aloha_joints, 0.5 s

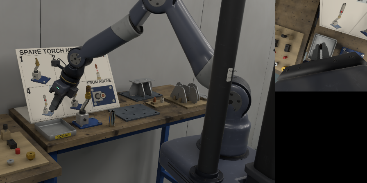R joints -47 47 78 0 28 0, 474 444 93, 31 33 -89, 73 -68 0, 10. Torso joints 542. Base. Camera -654 675 513, 86 -43 -29, -43 -90 8
[-0.819, 0.817, 1.360, 0.000, 0.490, -0.003, 0.09, 0.542, 0.000, 0.000, 0.000]

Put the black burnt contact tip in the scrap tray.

[-0.821, 0.838, 1.369, -0.002, 0.456, 0.013, 0.00, 0.542, 0.000, 0.000, 0.000]
